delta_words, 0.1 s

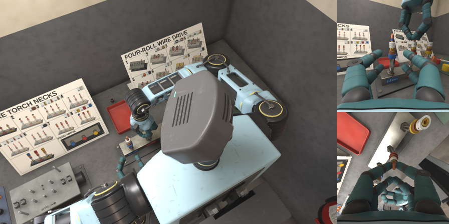R -114 899 434, 0 100 0, 91 0 -42, 4, tips 18 -7 131, 19 13 131, -19 6 130, -19 -6 130. L -173 959 336, -11 -22 97, 99 0 11, 42, tips 19 29 131, 19 -30 132, -19 -29 131, -19 29 131. Base. Camera 1079, -2 86 50, 100 2 0

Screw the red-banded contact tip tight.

R left 3 down 1 away 2 cw 13 close 4t500512495i500484493m500486493r500514493 L right 0 close 1t500500500i500500500m500500500r500500500 B500500500
